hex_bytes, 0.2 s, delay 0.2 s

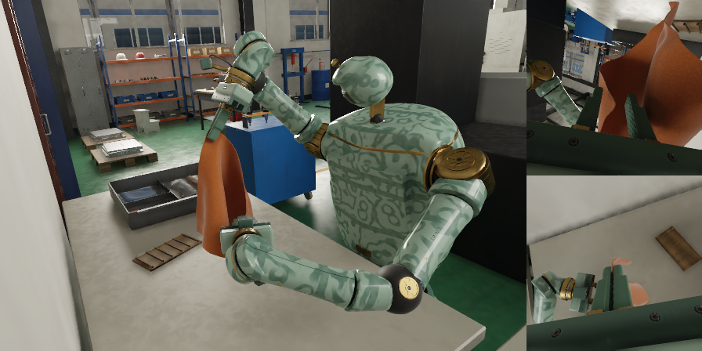R -127 161 781, -51 82 -26, -45 0 89, 2. L -72 382 766, -11 13 99, -99 0 -11, 32. Base. Camera 570, -2 32 95, 100 7 0

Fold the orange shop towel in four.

800800800800800800FFF800800800800800800B5E800800800
